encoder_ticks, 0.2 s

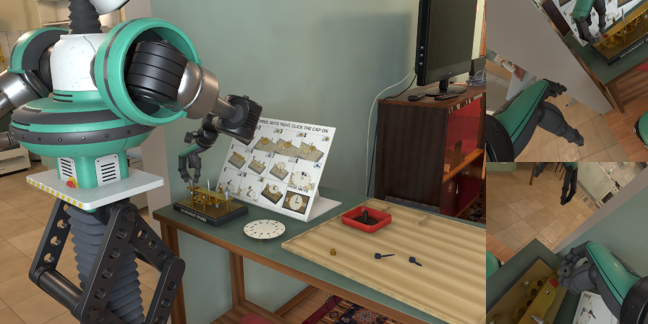R joints 63 -3 -87 58 89 -51 -46, 413 199 919, 1 -1 -100, -13 99 -1, 19, tips 15 30 124, 24 65 126, 6 63 125, -10 40 66, -21 39 59. L joints -57 20 37 139 45 -54 -8, 229 382 941, 0 0 -100, -100 0 0, 96, tips 15 12 123, 21 -106 124, 4 -106 125, -13 -107 122, -28 -104 102. Torso joints 396. Base. Camera -470 -890 1390, 69 66 -29, 68 -73 -5
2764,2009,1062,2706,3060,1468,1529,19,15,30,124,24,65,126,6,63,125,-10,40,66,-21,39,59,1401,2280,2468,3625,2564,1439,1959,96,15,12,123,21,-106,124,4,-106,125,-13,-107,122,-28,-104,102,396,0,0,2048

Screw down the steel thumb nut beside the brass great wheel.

2775,2058,1013,2823,2889,1553,1879,1,17,47,119,23,56,124,6,55,122,-10,40,63,-21,39,56,1401,2280,2468,3624,2565,1439,1959,96,15,12,123,21,-106,124,4,-106,125,-13,-107,122,-28,-104,102,396,0,0,2048
